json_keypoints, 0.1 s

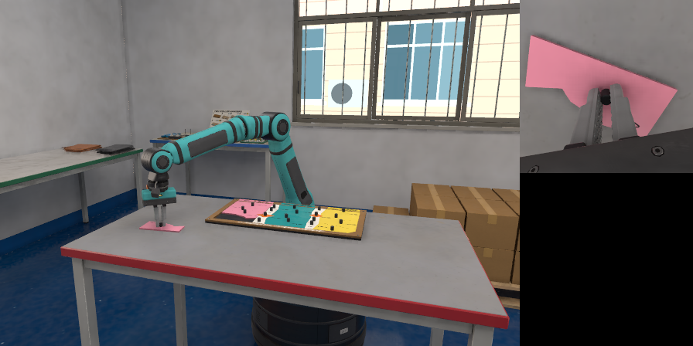R 736 -396 19, 0 0 -100, 64 -77 0, 11. Base. Camera 1852 340 477, -93 -31 -21, -31 95 0
{"arm": {"points": [736.3, -396.1, 138.6, 726.2, -384.3, 18.7, 745.7, -408.0, 18.6]}, "base": [0.0, 0.0, 0.000]}

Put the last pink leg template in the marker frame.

{"arm": {"points": [736.2, -395.7, 146.5, 729.5, -388.1, 26.5, 742.3, -403.6, 26.5]}}
